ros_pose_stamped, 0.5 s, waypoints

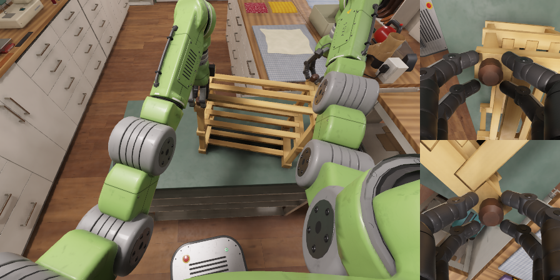R 600 -514 350, 0 0 -100, 89 45 0, 23, tips 18 -19 146, 18 19 147, -18 19 146, -18 -19 146. L 563 -67 350, 0 1 -100, 95 -32 0, 22, tips 18 19 147, 18 -19 147, -18 -19 147, -18 19 146. Base. Camera 104 -16 806, 54 -10 -84, -19 -98 0
right_pose: {position: {x: 0.6000, y: -0.5142, z: 0.3495}, orientation: {x: 0.524, y: 0.852, z: 0.000, w: 0.000}}
right_gripper: {position: 0.0225}
right_thumb: {thumb_x: 0.0182, thumb_y: -0.0191, thumb_z: 0.1463}
right_index: {index_x: 0.0184, index_y: 0.0194, index_z: 0.1466}
right_middle: {middle_x: -0.0184, middle_y: 0.0191, middle_z: 0.1465}
right_ring: {ring_x: -0.0184, ring_y: -0.0192, ring_z: 0.1462}
left_pose: {position: {x: 0.5635, y: -0.0673, z: 0.3503}, orientation: {x: -0.811, y: -0.585, z: -0.001, w: 0.003}}
left_gripper: {position: 0.0224}
left_thumb: {thumb_x: 0.0182, thumb_y: 0.0192, thumb_z: 0.1467}
left_index: {index_x: 0.0184, index_y: -0.0192, index_z: 0.1465}
left_middle: {middle_x: -0.0184, middle_y: -0.0186, middle_z: 0.1468}
left_ring: {ring_x: -0.0184, ring_y: 0.0195, ring_z: 0.1465}
base: {forward: 0.0000, left: 0.0000, turn_left: 0.000}

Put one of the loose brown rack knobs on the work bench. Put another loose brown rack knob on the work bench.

right_pose: {position: {x: 0.5996, y: -0.5139, z: 0.3498}, orientation: {x: 0.885, y: 0.466, z: 0.001, w: 0.000}}
right_gripper: {position: 0.0224}
right_index: {index_x: 0.0184, index_y: 0.0191, index_z: 0.1465}
right_middle: {middle_x: -0.0184, middle_y: 0.0190, middle_z: 0.1462}
right_ring: {ring_x: -0.0184, ring_y: -0.0199, ring_z: 0.1464}
left_pose: {position: {x: 0.5635, y: -0.0671, z: 0.3499}, orientation: {x: -0.996, y: -0.089, z: -0.001, w: 0.002}}
left_gripper: {position: 0.0225}
left_thumb: {thumb_x: 0.0181, thumb_y: 0.0197, thumb_z: 0.1469}
left_index: {index_x: 0.0184, index_y: -0.0199, index_z: 0.1467}
left_middle: {middle_x: -0.0184, middle_y: -0.0192, middle_z: 0.1469}
left_ring: {ring_x: -0.0184, ring_y: 0.0193, ring_z: 0.1464}
